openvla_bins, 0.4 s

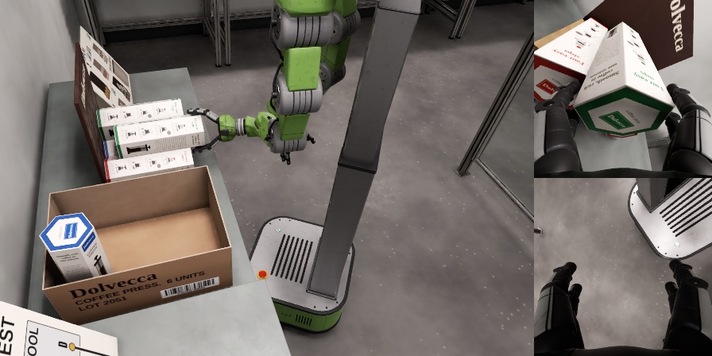R 136 -122 1793, 36 66 66, -74 63 -23, 126, tips 18 -74 147, 18 74 147, -18 74 147, -18 -74 147. L -255 -168 1452, -99 6 10, -9 -95 -28, 122, tips 19 69 147, 18 -69 147, -18 -68 147, -18 68 147. Base. Camera 1821, 5 -70 -72

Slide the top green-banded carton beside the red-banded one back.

128 128 128 128 128 128 255 128 128 128 128 128 128 128 128 128 128 128 128 141 125 131 128 130 126 245 128 128 128 128 128 128 128 128 128 128 128 128 128 128 128
